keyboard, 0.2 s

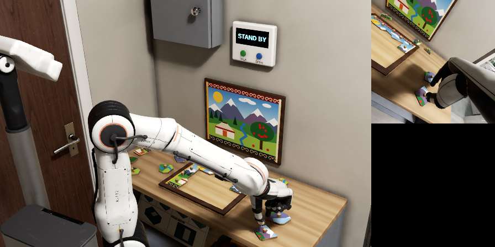R 223 881 1057, 3 100 4, 63 -6 78, 10, tips 21 44 177, 22 89 178, 9 62 105, -14 57 94, -30 55 84. Base. Camera 952, -2 45 90, 100 5 0

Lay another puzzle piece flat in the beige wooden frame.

> d1 f9 s5 q1
